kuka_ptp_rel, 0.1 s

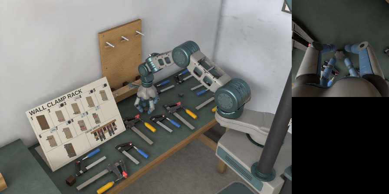R joints -32 19 61 73 0 46 111, 668 188 25, 0 0 -100, -16 -99 0, 46, tips 0 -33 157, 32 0 157, 0 33 157, -33 0 158. Torso joints 555. Base. Camera -412 940 1119, 65 -45 -61, -57 -82 0

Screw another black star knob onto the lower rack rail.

PTP_REL {A1 -0.03, A2 -0.02, A3 -0.01, A4 0.00, A5 -0.01, A6 0.00, A7 0.07}
GRIP(37.4)
